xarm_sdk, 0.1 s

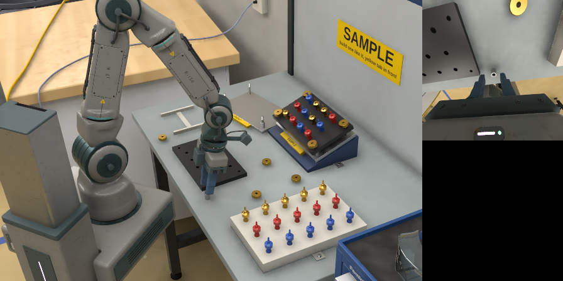R 211 -211 843, -14 14 -98, -69 -73 -1, 33. Base. Camera -816 -844 1782, 72 43 -55, 47 -88 -7
arm.set_servo_cartesian([211.0, -211.3, 842.7, -179.6, 11.7, -43.2])
arm.set_gripper_position(256)
base.move(0.0, 0.0, 0.0)

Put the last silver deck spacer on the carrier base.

arm.set_servo_cartesian([208.6, -212.1, 832.7, -179.6, 11.7, -43.2])
base.move(-0.1, 0.0, 0.0)
